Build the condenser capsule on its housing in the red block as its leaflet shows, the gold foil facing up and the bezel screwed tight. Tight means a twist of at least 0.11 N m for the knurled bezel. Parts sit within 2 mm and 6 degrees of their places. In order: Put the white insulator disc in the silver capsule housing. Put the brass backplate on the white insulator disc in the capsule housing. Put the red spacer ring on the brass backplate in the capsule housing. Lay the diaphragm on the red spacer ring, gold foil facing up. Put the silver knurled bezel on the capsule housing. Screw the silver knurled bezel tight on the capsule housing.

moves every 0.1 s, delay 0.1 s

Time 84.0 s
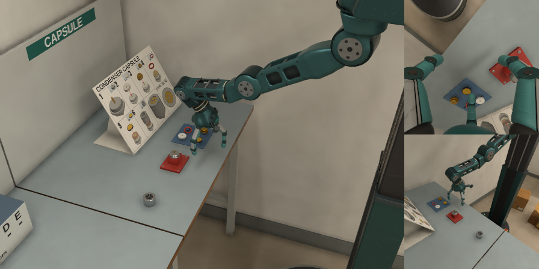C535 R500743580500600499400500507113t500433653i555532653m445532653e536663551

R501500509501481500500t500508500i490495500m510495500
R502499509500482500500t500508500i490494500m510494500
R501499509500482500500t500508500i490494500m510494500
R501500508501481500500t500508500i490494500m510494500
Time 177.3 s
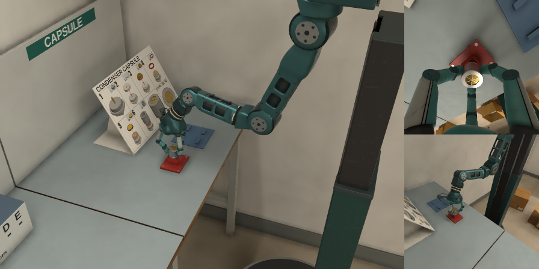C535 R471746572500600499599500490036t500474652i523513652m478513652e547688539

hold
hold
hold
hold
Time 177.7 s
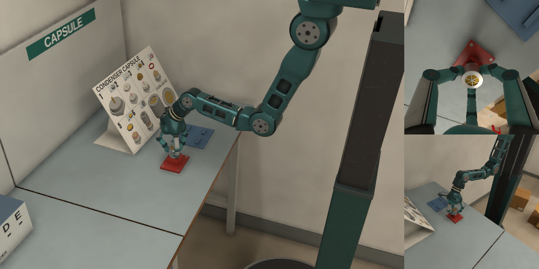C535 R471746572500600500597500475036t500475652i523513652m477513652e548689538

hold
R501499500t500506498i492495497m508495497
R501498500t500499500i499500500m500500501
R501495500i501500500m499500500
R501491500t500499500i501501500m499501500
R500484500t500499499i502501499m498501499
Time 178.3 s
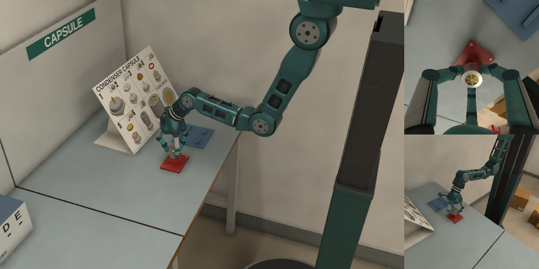C535 R472745572500600500597500475039t500473652i524514653m476514653e548689538

R501478499t500498500i502501500
R503471498t500491500i507504500m493504500
R506468497t500486500i511507500m488507500
R508470496t500482500i515509500m484509501
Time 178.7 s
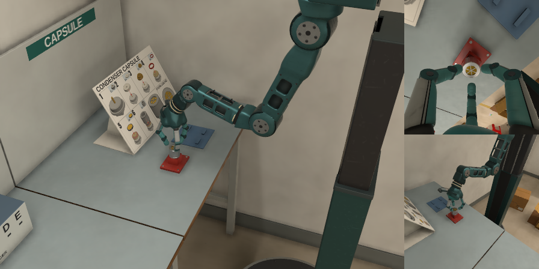C535 R472736572500600500597500474045t500470652i527515652m474515652e548689538

R509474496t500482500i516510500m483510500
R507481497t500482500i517510500m483510500
R505488498t500482500i517510500m483510500
R502494499t500482500i517510500m483510500
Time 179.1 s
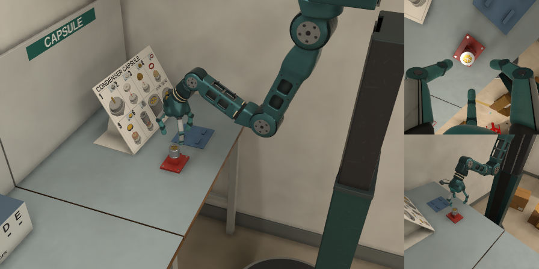C535 R475725570500600500597501474087t500448652i544526653m455526652e548689537

Rt500483500i516510500m483510500
Rt500482500i516509500m483510500
Rt500486500i513508499
Rm493504499
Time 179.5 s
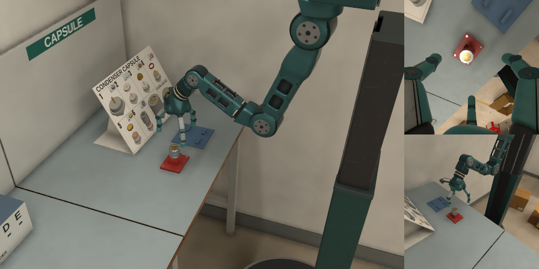C535 R476723570500600500597500474134t500425653i565537653m434538653e548689538

Rm498501500
Rt500498500
hold
hold
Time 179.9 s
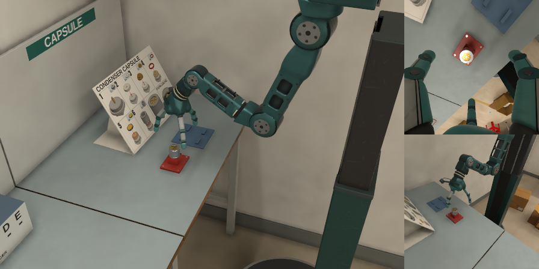C535 R476723570500600500597500474148t500416653i573542652m427542652e548689538

hold
hold
hold
hold
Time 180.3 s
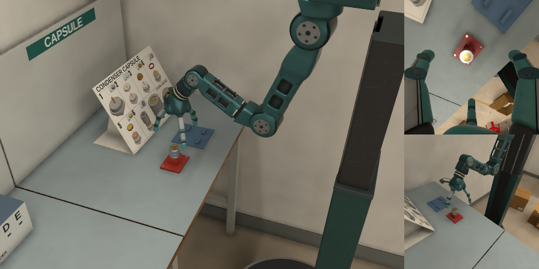C535 R476723570500600500597500474148t500415653i573542652m427542653e548689538

hold
hold
hold
hold
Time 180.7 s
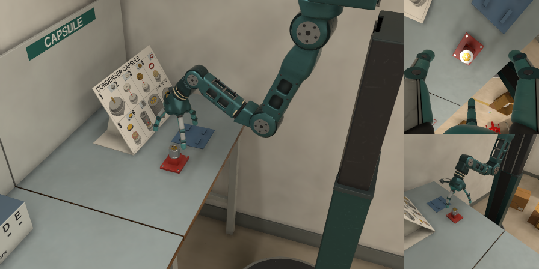C535 R476723570500600500597500474148t500415653i573542652m427542653e548689538

done
